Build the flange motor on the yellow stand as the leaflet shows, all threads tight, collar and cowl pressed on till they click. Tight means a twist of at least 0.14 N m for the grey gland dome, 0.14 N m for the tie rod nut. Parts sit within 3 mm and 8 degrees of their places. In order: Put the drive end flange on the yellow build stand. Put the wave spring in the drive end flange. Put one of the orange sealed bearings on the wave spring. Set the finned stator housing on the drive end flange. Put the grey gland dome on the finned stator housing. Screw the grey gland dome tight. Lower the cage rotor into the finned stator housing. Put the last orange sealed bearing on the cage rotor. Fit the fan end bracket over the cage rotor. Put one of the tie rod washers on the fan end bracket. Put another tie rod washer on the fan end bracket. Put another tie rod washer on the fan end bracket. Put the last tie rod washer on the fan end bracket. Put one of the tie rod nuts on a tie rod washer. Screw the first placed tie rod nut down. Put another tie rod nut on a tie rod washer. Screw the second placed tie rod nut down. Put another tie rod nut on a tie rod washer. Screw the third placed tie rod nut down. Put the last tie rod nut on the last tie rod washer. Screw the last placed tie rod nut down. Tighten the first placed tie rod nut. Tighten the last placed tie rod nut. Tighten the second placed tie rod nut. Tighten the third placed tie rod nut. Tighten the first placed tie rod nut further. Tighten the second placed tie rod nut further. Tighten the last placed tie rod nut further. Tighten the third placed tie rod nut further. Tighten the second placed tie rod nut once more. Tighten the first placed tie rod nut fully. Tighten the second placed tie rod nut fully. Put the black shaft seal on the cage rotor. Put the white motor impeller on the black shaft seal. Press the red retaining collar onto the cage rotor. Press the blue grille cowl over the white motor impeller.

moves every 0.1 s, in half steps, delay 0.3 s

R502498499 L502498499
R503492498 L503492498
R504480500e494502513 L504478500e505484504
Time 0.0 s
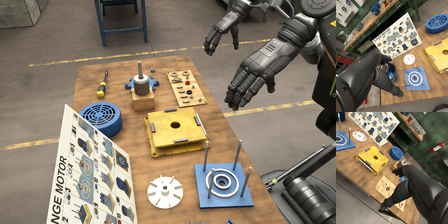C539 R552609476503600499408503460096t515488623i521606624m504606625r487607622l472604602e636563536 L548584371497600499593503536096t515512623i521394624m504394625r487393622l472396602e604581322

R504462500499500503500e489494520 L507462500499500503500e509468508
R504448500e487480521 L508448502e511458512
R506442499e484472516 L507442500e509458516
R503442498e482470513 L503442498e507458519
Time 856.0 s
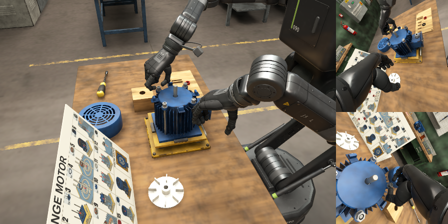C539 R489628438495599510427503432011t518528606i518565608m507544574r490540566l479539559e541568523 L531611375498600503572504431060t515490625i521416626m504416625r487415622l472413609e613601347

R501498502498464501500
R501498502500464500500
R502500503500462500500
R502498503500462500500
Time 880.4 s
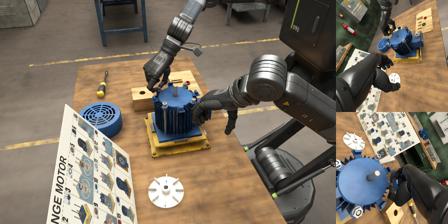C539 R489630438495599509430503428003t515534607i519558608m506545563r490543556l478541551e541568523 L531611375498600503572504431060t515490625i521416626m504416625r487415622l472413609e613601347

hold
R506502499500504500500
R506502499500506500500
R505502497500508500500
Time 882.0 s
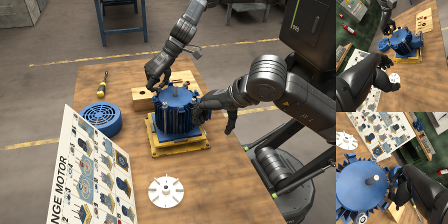C539 R489630438496599509421502438003t515534607i519558608m506545563r490543556l478541551e541568521 L531611375498600503572504431060t515490625i521416626m504416625r487415622l472413609e613601347

R506500494500508500500
hold
hold
R506500494500496500500t504516491i503487492
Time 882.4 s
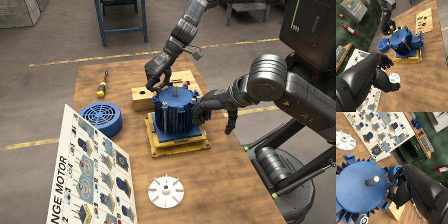C539 R489630438496599510419502442003t517533607i518558608m506545563r490543556l478541551e541568520 L531611375497600503572504431060t515490625i521416626m504416625r487415622l472413609e613601347

R508498493500492500500t502506498i501495498
R508498493499490498500t500499500i500501500
R506496494499490498500t500498500
R503494501500492500500t499496501i500503500
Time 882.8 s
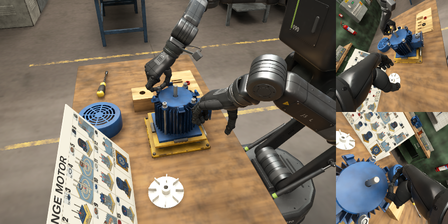C539 R489630438496599510419503441003t519533607i518558608m506545563r490543556l478541551e541568520 L531611375498600503572504431060t515490625i521416626m504416625r487415622l472413609e613601347

R500492504500494500500t499494501i499507500m500499503r500499502l500499502
R500488504t499497500m500499507r500497504l500499503
R498486504m500498507r500498506l501498506
R499488503t499500499m500500506r500499504l500500504
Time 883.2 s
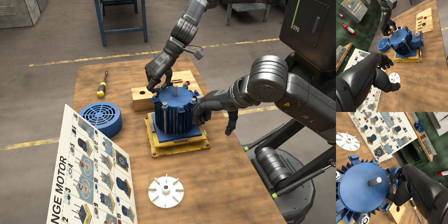C539 R490629436496599510423503436006t519531607i518560608m506545563r490543556l478541551e541568520 L532611375497600503572504431060t515490625i521416626m504416625r487415622l472413609e613601347

Rm500500505l500500502
Rr500500502l500500502
hold
R502494503r500500502
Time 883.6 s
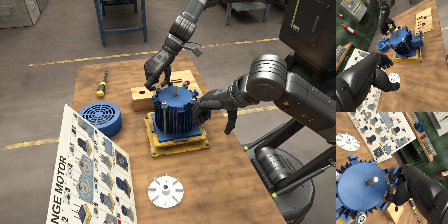C539 R489627436497599510423504436010t518529607i518565608m506543571r490541562l478540556e541567521 L531611375497600503572504431060t515490625i521416626m504416625r487415622l472413609e613601347

R500474504r500500502l500500502e500482500
R500454504500498500500r500500502e501470502
R508446507501490502500
R518454508500480500500r500500501
R532472512500464500500l501499500
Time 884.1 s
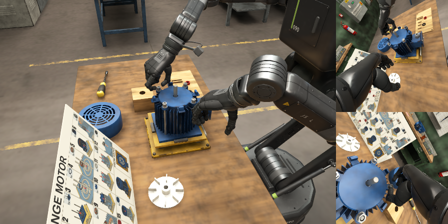C539 R489624437496599510423503436010t517529606i517565608m506543574r490541565l478540559e541564521 L531611375498600503572504431060t515490625i521416626m504416625r487415622l472413609e613602347

R544488512500450500500
R553500516500440500500
R556500516499434498500
R556498516499434498500
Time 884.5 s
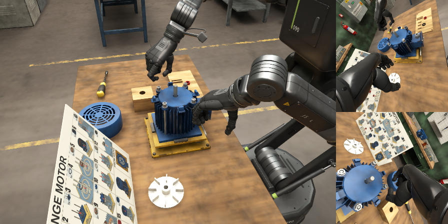C539 R492617437495599509433503426010t517529606i517565608m506543574r490540566l478539559e541561526 L531611375497600503572504431060t515490625i521416626m504416625r487415622l472413609e613601347

R556496514499434498500e505518532
R551498512499440498500e504518523
R545504511499448498500e503522517
R531524510500464500500e501528506
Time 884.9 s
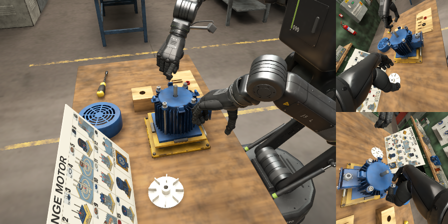C539 R505617440491599506477503403010t517529606i517565608m506543574r490540566l479539559e542566537 L531611375497600503572504431060t515490625i521416626m504416625r487415622l472413609e613601347

R519544510500478500500e501534502
R508548507e502526503
R503546505
R501524502
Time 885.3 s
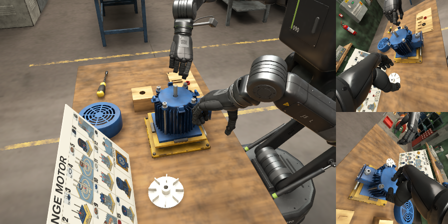C539 R512619442489599502508503400010t517529606i517565608m506543574r490540566l479539559e542569539 L531611375498600503572504431060t515490625i521416626m504416625r487415622l472413609e613602347

hold
R502498503
R502498503
hold
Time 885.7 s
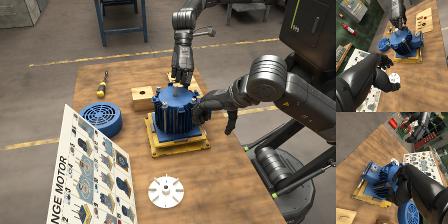C539 R513628442490599502511503401010t517529606i517565608m506543574r490540566l479539559e543574540 L531611375498600503572504431060t515490625i521416626m504416625r487415622l472413609e613602347

hold
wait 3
R502506503500514500500
R502512503500526500500
R502510503500524500500
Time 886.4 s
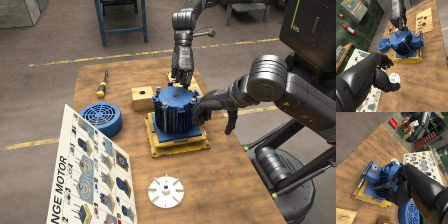C539 R513628442490599502511503401010t517529606i517565608m506543574r490540566l479539559e543574540 L531611375498600503572504431060t515490625i521416626m504416625r487415622l472413609e613602347

R502502503500512500500
hold
hold
hold
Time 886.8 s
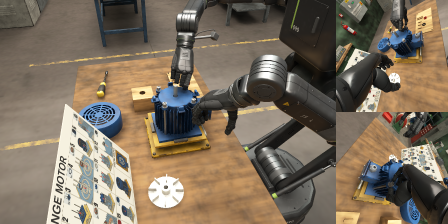C539 R513630443490599504498503400010t517529606i517565608m506543574r490540566l479539559e543573541 L531611375497600503572504431060t515490625i521416626m504416625r487415622l472413609e613602347

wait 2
R501496502t500505500i501495500
R501496502498502501500
hold
R502498503500502500500t500502500i500498500
hold
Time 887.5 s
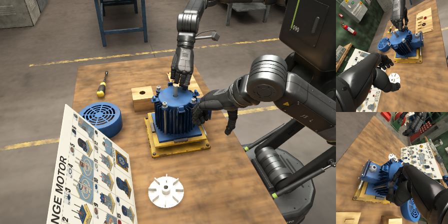C539 R513630443490599504497503400005t517532607i518562608m506543574r490540566l479539559e543573541 L531611375497600503572504431060t515490625i521416626m504416625r487415622l472413609e613602347

R503496501500502500500t500498499
Rt500500498i500496498m500501499r500500498l500501499
Rt501503498i501494498m500500497r500500497l501500497
Ri501495498m500500497
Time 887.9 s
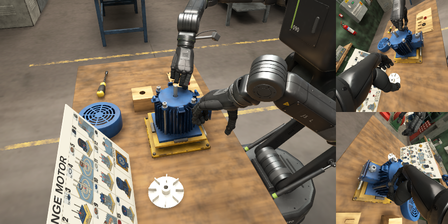C539 R513630443490599504496503400003t517534607i518560608m506543574r490540566l479539559e543573541 L531611375497600503572504431060t515490625i521416626m504416625r487415622l472413609e613602347

R502498503m500500497r500500497l501500497
Rt500503499i501495498m500500497r500500497
Ri501496498m500500497l500500498
R502500503500502500500t500505498i501494497m500500497r500500497l500500498
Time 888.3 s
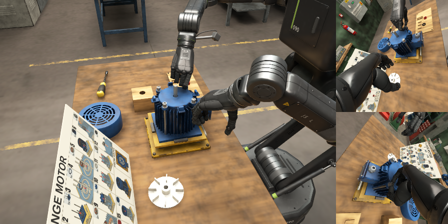C539 R513629442490599504495503400002t518534605i519558607m506543570r490540563l479539556e543573541 L531611375498600503572504431060t515490625i521416626m504416625r487415622l472413609e613602347

R502500503500508500500t500506497i501492496m500500497l500500498
R502500503500510500500m500500497r500501497l500501498
R502500503500512500500t501506497m500500497l500501498
R500500504500510500500m500501498
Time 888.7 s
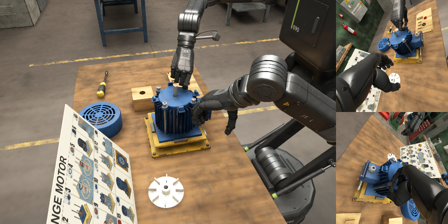C539 R513629443490599504493503400001t517534605i519558607m506543567r491540559l479539554e543573541 L531611375497600503572504431060t515490625i521416626m504416625r487415622l472413609e613602347

Rr499501499l500501499
hold
hold
R502500503500506500500t501509496i502489495m500501499r500501499l500501499
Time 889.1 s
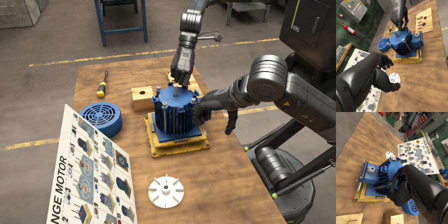C539 R513630443491599504487503401002t517535605i518558607m506544564r491541557l479540552e543572541 L531611375498600503572504431060t515490625i521416626m504416625r487415622l472413609e613602347

R502500503500510500500t501510496i502488494
R502502503500512500500r500501499
R502502503500512500500
hold
hold
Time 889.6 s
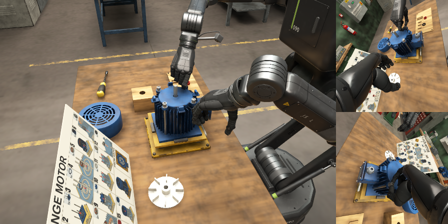C539 R513629443491599505483503401002t517535605i518558608m506545563r490542556l478542551e543572541 L531611375498600503572504431060t515490625i521416626m504416625r487415622l472413609e613602347

hold
R502502503500504500500t502513493i503486492
R504502502500508500500t502514493i503485491
R504502502500510500500e499492494
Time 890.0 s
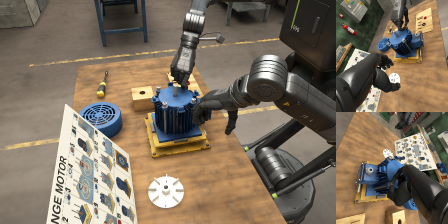C539 R513630443491599505478503402002t517535605i518558608m506545563r490543556l478542551e543572541 L531611375497600503572504431060t515490625i521416626m504416625r487415622l472413609e613602347

R504502502500510500500t503514493
hold
hold
hold
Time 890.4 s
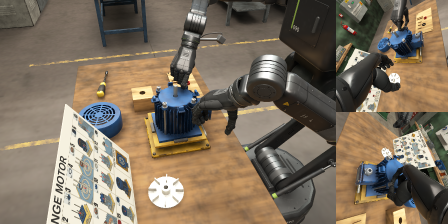C539 R513629443491599505472502404002t517535606i519558608m506545563r490543556l478542551e543570541 L531611375497600503572504431060t515490625i521416626m504416625r487415622l472413609e613601347

R505502501502504499500i502484490
R507502500502506499500t503515492
R507502500500506500500
R505502501500506500500
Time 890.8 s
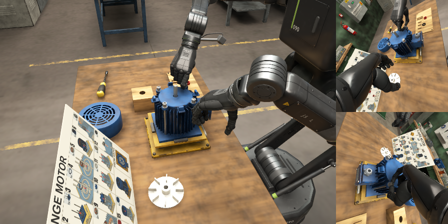C539 R513629443491600505471502404002t517535606i519558608m506545563r490543556l478542551e543570541 L531611375498600503572504431060t515490625i521416626m504416625r487415622l472413609e613601347

hold
hold
hold
R507502500500504500500
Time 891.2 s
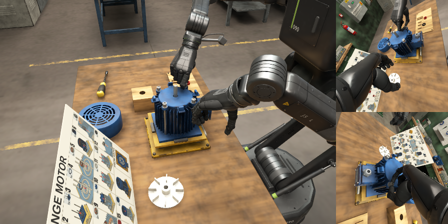C539 R513629443492599506466503406002t517535606i520558608m506545563r490543556l478542551e543570541 L531611375497600503572504431060t515490625i521416626m504416625r487415622l472413609e613601347

R507502500500506500500
R507502500502506499500
R507502500502506499500
hold
R507500500500502500500
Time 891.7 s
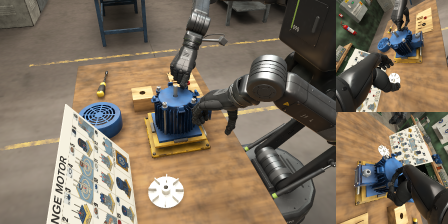C539 R513629443492599506464502407002t517535606i520558608m506545563r490543556l478542551e543570540 L531611375498600503572504431060t515490625i521416626m504416625r487415622l472413609e613601347

hold
hold
R509502499500502500500
R509502499500506500500
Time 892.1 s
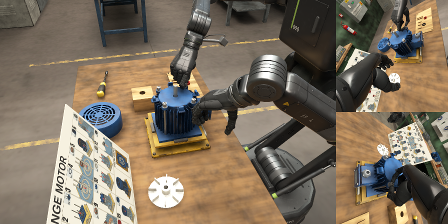C539 R513629443492599507461503408002t517535606i520558608m506545563r490543556l478542551e543570540 L531611375498600503572504431060t515490625i521416626m504416625r487415622l472413609e613601347

R509502499500508500500
R509502499500506500500
hold
R509502499501502497500
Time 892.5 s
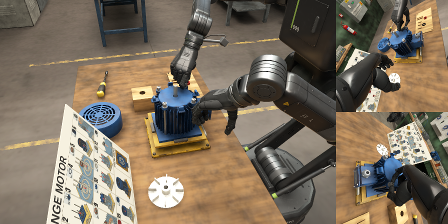C539 R513629443492599507458503409002t517535606i520558608m506545563r490543556l478542551e543570540 L531611375498600503572504431060t515490625i521416626m504416625r487415622l472413609e613601347

hold
Rt504516491
hold
R511502498500502500500
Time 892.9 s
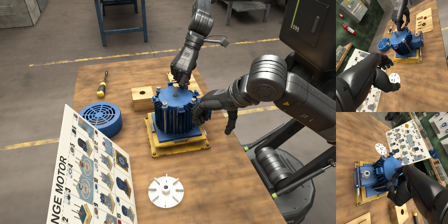C539 R513629443492599507456503410002t517535606i520558608m506545563r490543556l478542551e542570540 L531611375498600503572504431060t515490625i521416626m504416625r487415622l472413609e613601347

R511500498500504500500
R511500498500506500500
R511500498500506500500
hold
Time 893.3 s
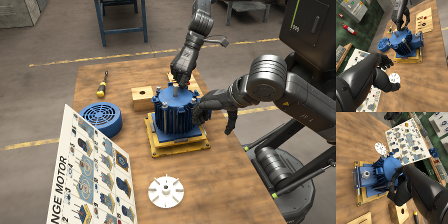C539 R513629443492599507455503411002t516535606i520558608m506545563r490543556l478542551e542570540 L531611375498600503572504431060t515490625i521416626m504416625r487415622l472413609e613601347

hold
R511500498501504497500
R512500497501506497500t505516491
R512500497500506500500
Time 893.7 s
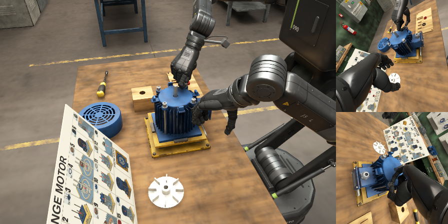C539 R513629443492599507452503412002t516535606i520558608m506545563r490543556l478542551e542570539 L531611375498600503572504431060t515490625i521416626m504416625r487415622l472413609e613601347

R512500497500506500500
hold
hold
R512500497500502500500
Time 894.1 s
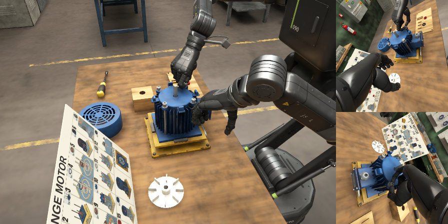C539 R513629443493599508448503415002t516535606i520559608m506545563r490543556l478542551e542570539 L531611375498600503572504431060t515490625i521416626m504416625r487415622l472413609e613601347

R512502497500506500500
R512502497499506498500
R512502497499506498500
Rt506516491
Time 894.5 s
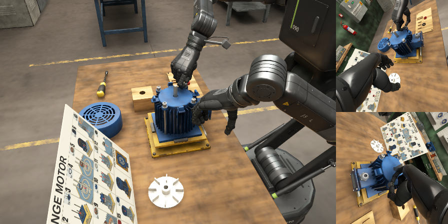C539 R513629443493599508445503416002t516535606i520559608m506545563r490543556l478542551e542570539 L531611375498600503572504431060t515490625i521416626m504416625r487415622l472413609e614601347

hold
hold
R512504497502502499500
R512504497502506499500
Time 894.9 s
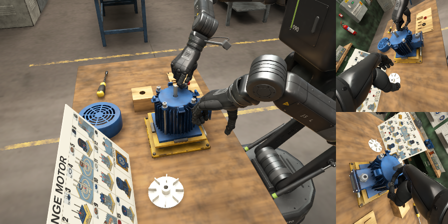C539 R513629443493599508443502418002t516535606i520559608m506545563r490543556l478542551e542571538 L531611375498600503572504431060t515490625i521416626m504416625r487415622l472413609e614601347

R512504497500506500500
R511502496499506498500
hold
hold
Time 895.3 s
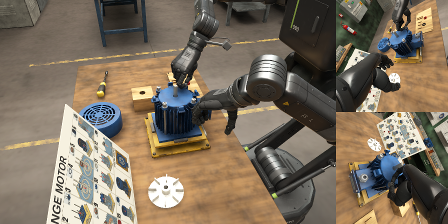C539 R513629443493599508440503420002t516535606i520559608m506545563r490543556l478542551e542571538 L531611375498600503572504431060t515490625i521416626m504416625r487415622l472413609e613601347

R512502497500502500500
R512502497500506500500t507516491
R512502497502506499500
R512502497501506497500
